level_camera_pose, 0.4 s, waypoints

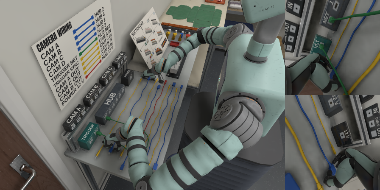R 43 829 942, 10 93 34, -96 0 27, 14, tips 14 21 91, 14 58 91, 5 37 62. L -143 829 446, -12 93 -34, 94 0 -34, 11, tips 14 -23 91, 15 -56 91, 5 -37 62. Base. Camera 829, 0 72 70, 100 0 0
R511707485510593534404500527014t500500500i500500500m500500500 L464707361488593466594500466011t500500500i500500500m500500500 B500500500

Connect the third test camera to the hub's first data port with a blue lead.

R511708485510593534404500528006t501505500i500493501m500500499 L464708361488593466594500466004t500495500i500507501
